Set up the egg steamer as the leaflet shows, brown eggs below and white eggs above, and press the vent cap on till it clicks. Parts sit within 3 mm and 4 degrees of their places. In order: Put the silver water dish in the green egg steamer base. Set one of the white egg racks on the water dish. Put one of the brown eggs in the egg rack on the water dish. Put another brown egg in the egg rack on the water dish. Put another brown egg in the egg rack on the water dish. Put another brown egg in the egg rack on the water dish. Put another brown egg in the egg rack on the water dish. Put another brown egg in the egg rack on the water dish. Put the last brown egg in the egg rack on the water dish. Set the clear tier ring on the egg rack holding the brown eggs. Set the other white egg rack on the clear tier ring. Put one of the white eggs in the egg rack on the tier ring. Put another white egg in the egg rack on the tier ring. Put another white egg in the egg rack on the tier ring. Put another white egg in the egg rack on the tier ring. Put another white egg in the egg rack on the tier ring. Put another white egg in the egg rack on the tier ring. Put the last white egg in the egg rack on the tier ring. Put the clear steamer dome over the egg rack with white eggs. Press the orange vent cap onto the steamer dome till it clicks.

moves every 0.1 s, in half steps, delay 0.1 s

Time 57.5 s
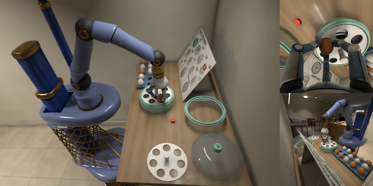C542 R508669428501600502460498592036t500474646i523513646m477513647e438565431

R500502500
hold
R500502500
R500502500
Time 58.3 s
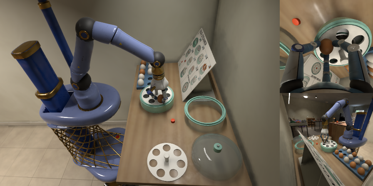C542 R508671428501600503460498592036t500474646i523513646m477513647e438565431

hold
R500498500
hold
R500500500
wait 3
Rt500504498i495497498m507497497
Rt500501499i498499499m502499499
Rt500499500i501500500m499500500
Rt500499500i501501500m499500500
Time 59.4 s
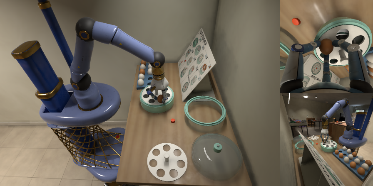C542 R508671428501600503460498592037t500473646i523513646m477513646e438565431

Rt500498500i501501500m498501500
Rt500498500i502501500m498501500
Rt500498500
Ri501501500m498501500
hold
Ri501501500
Rt500499500
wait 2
R500492500
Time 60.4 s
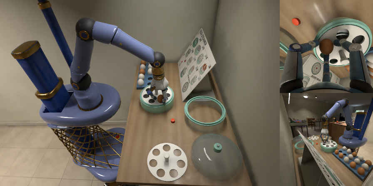C542 R508671428501600503460498592045t500469646i527515646m473515647e438565431

R500482500
R500468500
R500458500
R501454506
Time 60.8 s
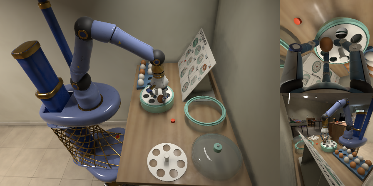C542 R508667428501600503460498592046t500469646i527515646m473515647e436564431

R500458518
R501474544
R503492570
R502500588498500501500
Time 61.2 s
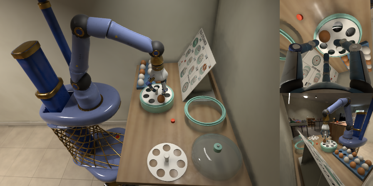C542 R509658432502600503460498592046t500469646i527515646m473515647e433562434

R501502593
R501504595499500503500
R504504596
R505504593
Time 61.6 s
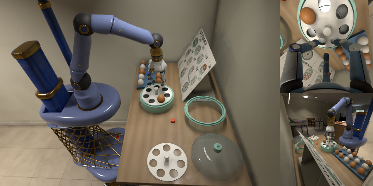C542 R509659455500600501460499592046t500469646i527515646m473515647e436563441

R502504592500500500500
R500504591
R501504589500500500500
R499504585
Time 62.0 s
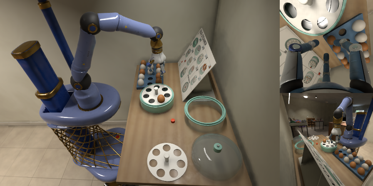C542 R510660476500600500461499592046t500469646i527515646m473515647e441566447

R501508580500500500500
R501516562
R501526539500500500500
R499534521
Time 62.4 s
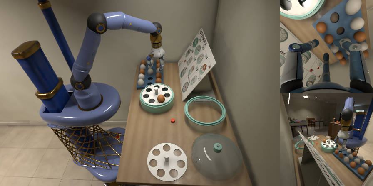C542 R510662490499600500461500592046t500469646i527515646m473515647e445568452

R498538510
R498530505
R498522501
hold
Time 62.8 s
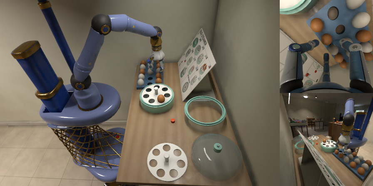C542 R510670493499600500461500592046t500469646i527515646m473515647e448571454

hold
R500500500
hold
hold
hold
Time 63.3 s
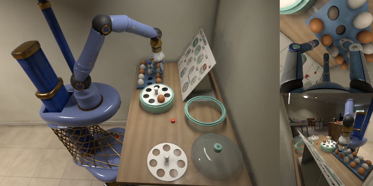C542 R509671493499600500461500592046t500469646i527515646m473515647e449571454

R500506500
R500514500
R500522500
R500526500
R500528500
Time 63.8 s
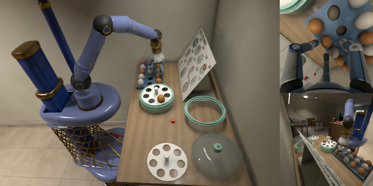C542 R509674493499600500461500592046t500469646i527515646m473515647e450572454

R499528498
R499524498
R497518499
hold
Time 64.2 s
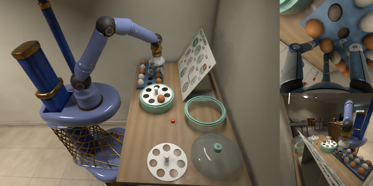C542 R509681493499600500461500592046t500469646i527515646m473515647e452574455

R500502500
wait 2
Rt500501500i498499500m503499500
Rt500504500i496498500m505498500
hold
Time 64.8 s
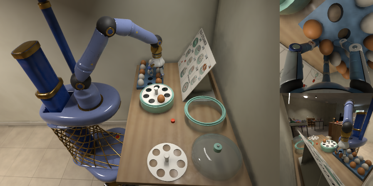C542 R509681493499600500461500592043t500470646i526515646m475515647e453574455

Rt500504501i496498501m502499500
Rt500501500i496498500m500500499
Ri497498499m504497499
Rt500505498i493496497m509494497
Rt500504498i495497497m508495497
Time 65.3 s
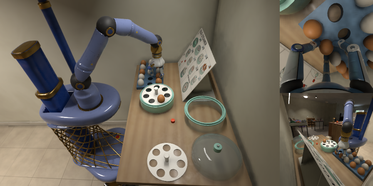C542 R509681493499600500461500592039t500472646i523513647m476514647e452574455

Rm507497498
hold
Rm506497498
Rt500504499i494497498m507496497
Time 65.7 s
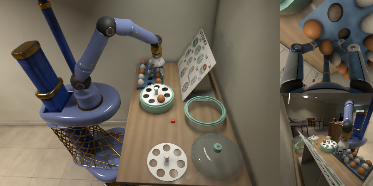C542 R509681493499600500461500592038t500473646i523513646m477514647e453574455

Rt500505499m508495497
R500498500i493496498
R500490500
R499480498t500503499i495498498m505497498
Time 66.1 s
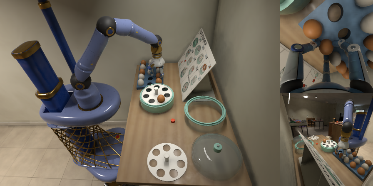C542 R509681493499600500461500592037t500473646i523513646m477513646e453574455

R499466498
R497454499
R498446501
R498442501
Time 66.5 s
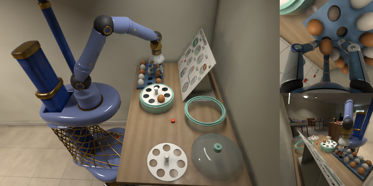C542 R509674493500600500461500592038t500473646i523513646m477513646e449572454

R498438501
R497438499t500505498i494497498m507496498
R498440492i493496498m508495497
R496446478t500506498
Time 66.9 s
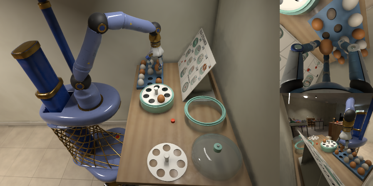C542 R509661493500600500461500592038t500473646i523513646m477513646e444568453

R491462453500506500500
R484478430501512502500
R481488414499512503500
R478496408498512501500
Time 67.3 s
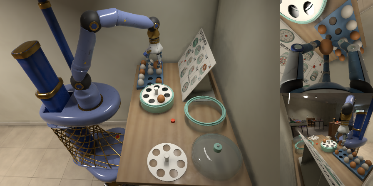C542 R507652483500600501465499594037t500473646i523513646m477513646e437564449

R479500406498514501500
R479498406500514500500
R480500408500512500500
R479500410498512501500
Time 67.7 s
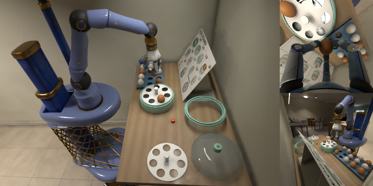C542 R502652463500600501474499597037t500473646i523513646m477513646e428560443

R480500408498514501500
R480500408498514501500
R482500413498512501500t500504499i494497498m507496498
R484502426498510501500t500505498i493497497
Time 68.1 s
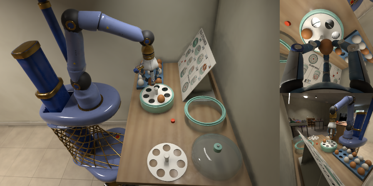C542 R497652440500600500485500599037t500473646i523513646m477513646e421558440

R489510445498508501500t500506498m508496497
R492520466t500504498i495498498m505497498
R497530484500502500500t500503499
R499532494
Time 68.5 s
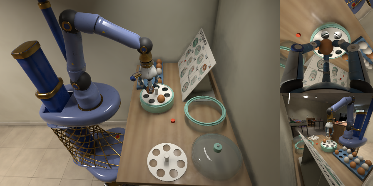C542 R495655430499600500490500599037t500473646i523513646m477513647e421558438

R499534498t500504499
R500536500t500505499i494497498m507496498
R502534499t500506498m508496497
R500534500i493496497
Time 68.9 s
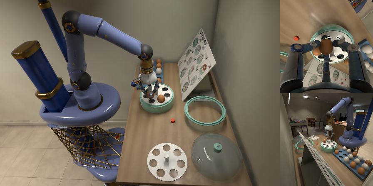C542 R495662429499600500490500600037t500473646i523513646m477513647e424559437

R500528500t500505498i494496498m507496497
R502518499t500505498i493496497m508495497
R500508500t500504499i494497498m506496498
Rt500503499i495498499m505497499
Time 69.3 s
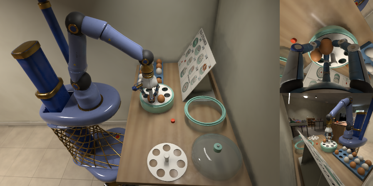C542 R495669429499600500490500600037t500473646i523513646m477513647e428560436

hold
R500500500m505497498
Rt500504499
hold
